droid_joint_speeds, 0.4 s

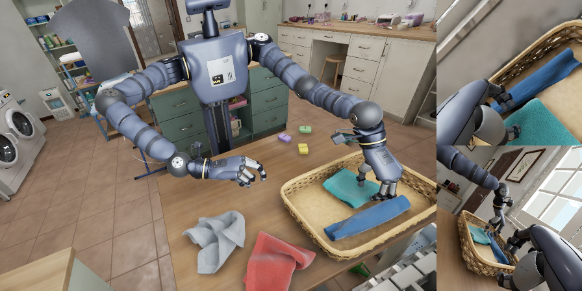R joints 95 46 -122 84 33 29 54, 632 -120 128, 30 57 -76, 36 68 64, 40, tips 15 19 124, 24 74 125, 6 75 125, -10 40 66, -22 39 59. L joints 67 7 -33 39 26 -69 15, 765 179 60, -10 0 -99, -99 0 10, 32, tips 15 -23 124, 24 -70 125, 6 -70 125, -10 -41 64, -21 -39 59. Torso joints 702. Base. Camera 1017 -300 584, -78 19 -59, 34 93 -15

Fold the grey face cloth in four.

[0.00, 0.00, 0.00, 0.00, 0.00, 0.00, 0.00, 0.59, 0.000, 0.000, 0.000, 0.000, 0.000, 0.000, 0.000, 0.000, 0.000, 0.000, 0.000, 0.000, 0.000, 0.000, 0.000, -0.30, 0.33, -0.05, 0.98, -0.06, -0.11, 0.31, 0.64, 0.003, 0.005, 0.000, 0.000, -0.004, 0.000, 0.000, -0.004, 0.000, 0.000, 0.003, 0.001, 0.000, 0.000, 0.000, -0.001, 0.000, 0.000, 0.000]
